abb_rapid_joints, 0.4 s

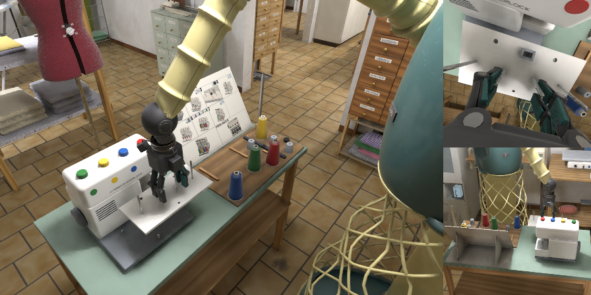R joints 122 -18 26 87 -22 -37 71, 729 167 183, 0 0 -100, -42 -91 0, 69. Torso joints 780. Camera 402 704 794, 24 -76 -61, -95 -30 0
MoveAbsJ [122.1,-17.7,25.7,86.9,-22.2,-36.6,71.2], vmax, fine, tool0;
g_MoveTo 69.3;
Set_torso [780.0];

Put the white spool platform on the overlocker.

MoveAbsJ [110.3,-16.2,32.2,72.4,-36.2,-44.8,78.6], vmax, fine, tool0;
g_MoveTo 59.6;
